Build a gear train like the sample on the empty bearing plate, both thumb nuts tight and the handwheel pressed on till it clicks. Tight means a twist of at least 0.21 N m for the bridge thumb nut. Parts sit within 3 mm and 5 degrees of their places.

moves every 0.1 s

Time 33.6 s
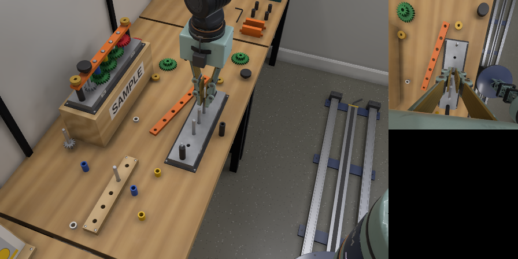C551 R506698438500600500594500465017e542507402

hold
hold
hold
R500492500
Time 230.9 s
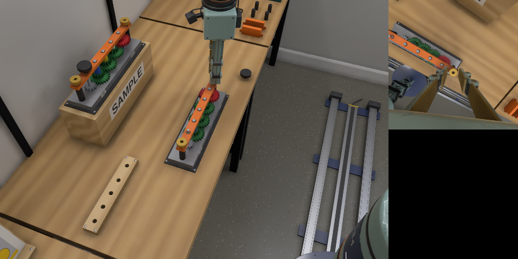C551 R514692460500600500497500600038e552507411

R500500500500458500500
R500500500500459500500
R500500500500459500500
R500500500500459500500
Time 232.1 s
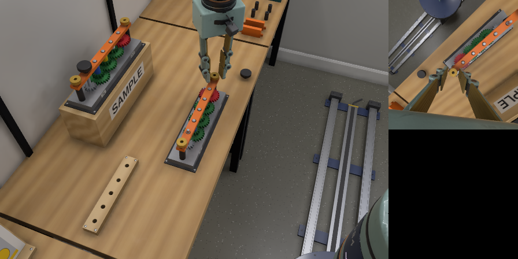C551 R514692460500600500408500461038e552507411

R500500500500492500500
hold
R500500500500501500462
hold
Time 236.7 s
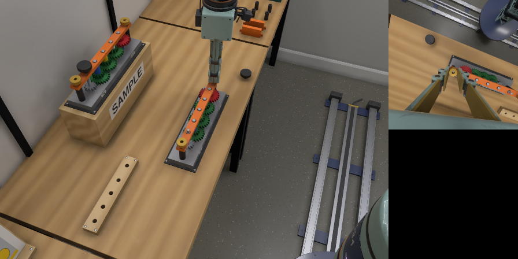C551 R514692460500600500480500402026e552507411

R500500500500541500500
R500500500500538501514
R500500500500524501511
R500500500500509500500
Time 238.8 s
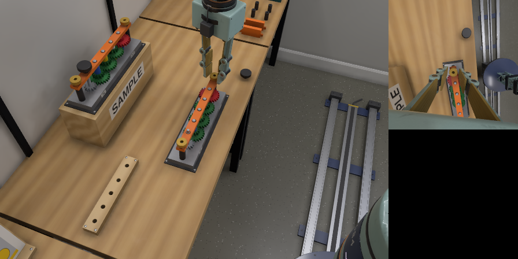C551 R514692460500600500580500440038e552507411

R500500500500459500500
R501500500500459500500
R501500500500459500500
R500500500500459500500
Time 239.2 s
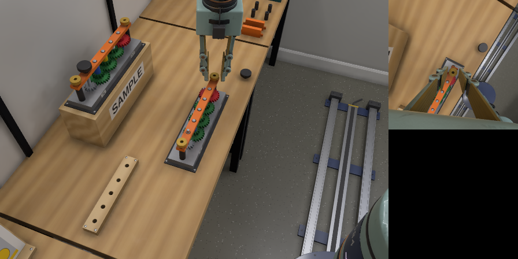C551 R514692460500600500600500498038e552507411

R500500500500459500500
R500501500500459500500
R500500500501459500500
R500500500501459500500
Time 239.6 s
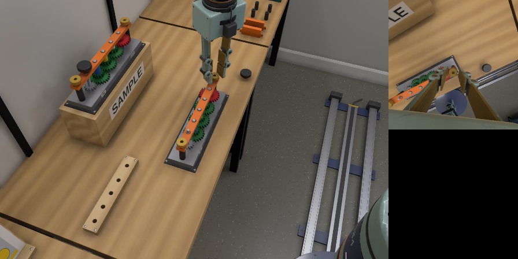C551 R514692460500600500578500562038e552507411

R500500500500458500500
R500500500500458500500
R500500500500459500500
R500500500500459500500
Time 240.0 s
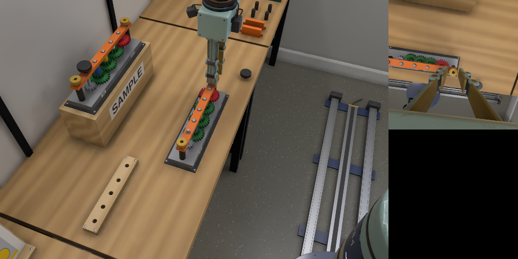C551 R514692460499600500527500596038e552507411

R500500500500459499500
R500500500500459500500
R500500500500459500500
R500500500500459500500
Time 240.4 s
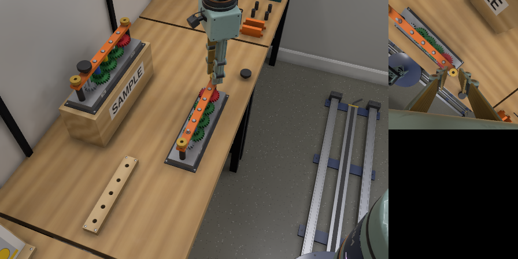C551 R514692460500600500465500594038e552507411

R499500500500459500500
R500500500501459500500
R500500500500459500500
R500500500500459500500
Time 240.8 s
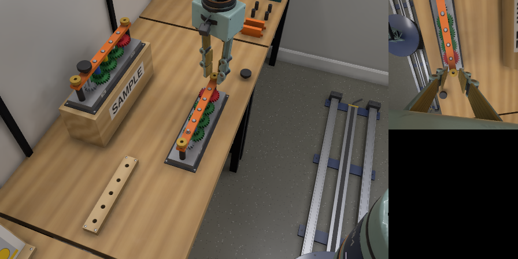C551 R514692460500600500417500556038e552507411

R500500500500459500500
R500500500500459500500
R500500500500459500500
R500500500500459500500
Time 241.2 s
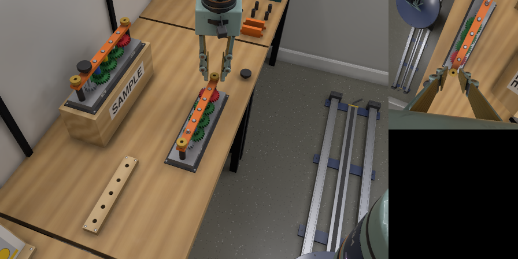C551 R514692460500600500400500497038e552507411

R500500500500459500500
R500500500500462500500
R500500500500476500500
hold
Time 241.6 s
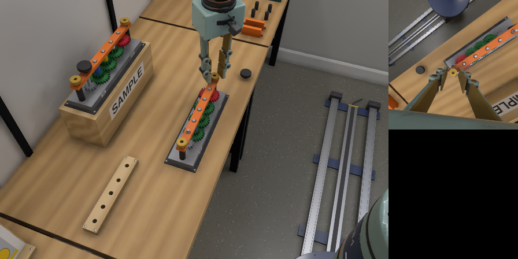C551 R514692460500600500411500454038e552507411

hold
R500500500500501500462
hold
hold
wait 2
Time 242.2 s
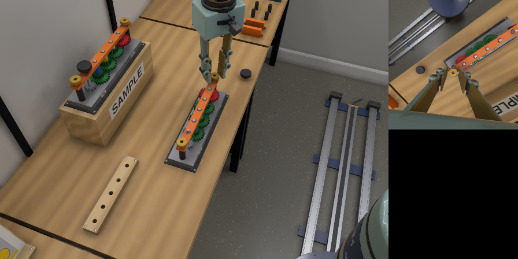C551 R514692460500600500411500455038e552507411

hold
hold
R500500500
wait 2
R500500500500517500500
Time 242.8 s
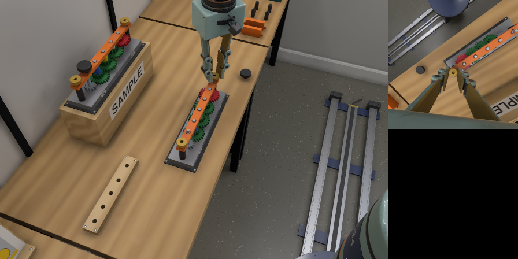C551 R514692460500600500411500455027e552507411

R500500500500534500500
R500500500500541500500
R500500500500541500500
R500500500500541500500
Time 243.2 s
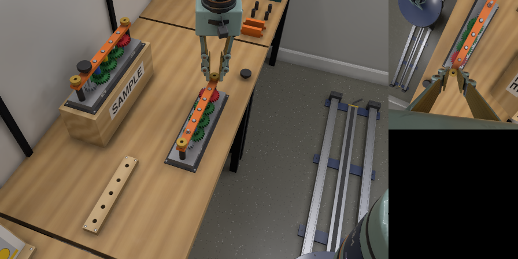C551 R514692460500600500400500509027e552507411

R500500500500541500500
R500500500500541500500
R500500500500542500500
R500500500500542500500
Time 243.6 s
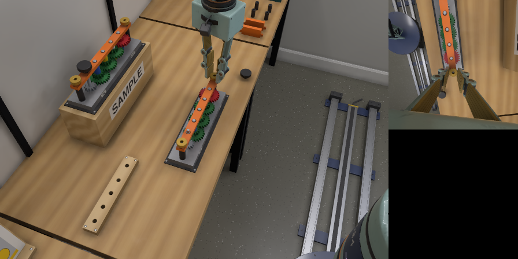C551 R514692460500600500425500566027e552507411

R500500500500541500500
R500500500500541500500
R500500500500541500500
R500500500500541500500
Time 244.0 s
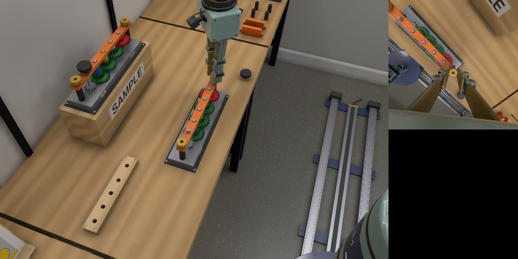C551 R514692460500600500477500597027e552507411

R500500500500541500500
R500500500500541500500
R500500500500542500500
R500500500500541500500
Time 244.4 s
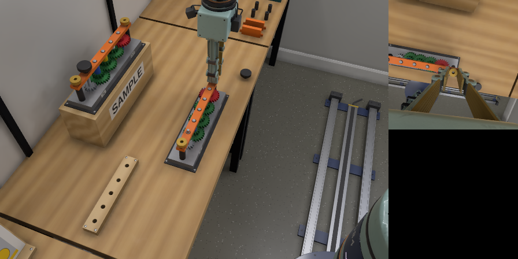C551 R514692460500600500538500592027e552507411

R500500500500541500500
R500500500500541500500
R500500500500542500500
R500500500500542500500
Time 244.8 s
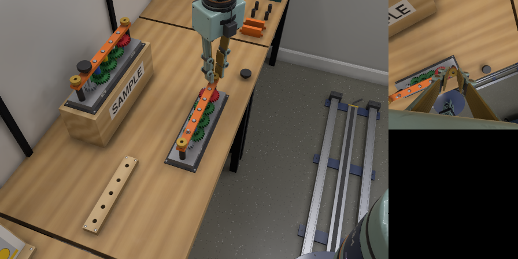C551 R514692460500600500585500553027e552507411

R500500500500541500500
R500500500500541500500
R500500500500541500500
R500500500500541500500
